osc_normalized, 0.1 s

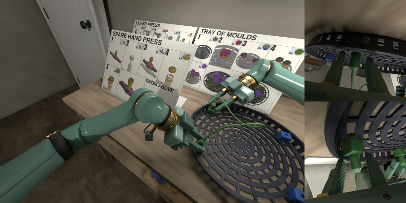R 618 -222 48, -31 73 -62, -92 -39 0, 34. L 440 -121 48, -10 -78 -62, 99 -12 0, 34. Base. Head 5 42. Camera 242 7 387, 74 6 -67, 9 -100 0

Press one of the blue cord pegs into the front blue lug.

[0.016, -0.036, 0.018, 0.000, 0.000, 0.000, 0.39, 0.003, 0.038, 0.012, 0.000, 0.000, 0.000, 0.39, 0.000, 0.000, 0.000, 0.000, 0.000]
